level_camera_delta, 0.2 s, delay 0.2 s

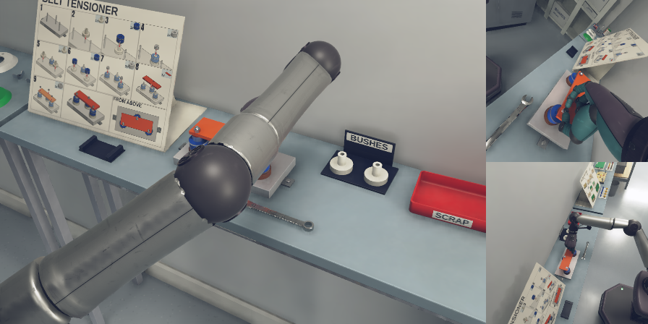R -6 679 854, 0 100 0, -90 0 43, 3, tips 18 34 106, 20 59 108, 6 44 63, -10 42 56, -22 42 51. Base. Camera 1641, -4 64 77, 100 6 0

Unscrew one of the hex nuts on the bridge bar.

R501499497500596501506t500495500i500505500m500500504r501498502l501498502 B500500500
